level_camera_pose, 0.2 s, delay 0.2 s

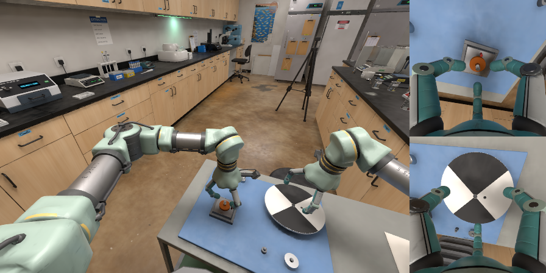R 339 478 374, -9 98 15, 65 17 -74, 105, tips 0 -63 147, 51 30 147, -51 30 147. L 78 509 381, 7 100 -3, 40 -5 -91, 48, tips 0 32 134, 28 -16 135, -27 -16 134. Base. Camera 596, 0 55 84, 100 0 0
R585620343491598515565517426105t500500500i500500500m500500500 L520627345507600497540495409048t500500500i500500500m500500500 B500500500

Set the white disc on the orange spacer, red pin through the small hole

R595618341480593532585532458076t500512500i485491497m515490496 L539622350538591484563462432056t500504502i503498503m496498503
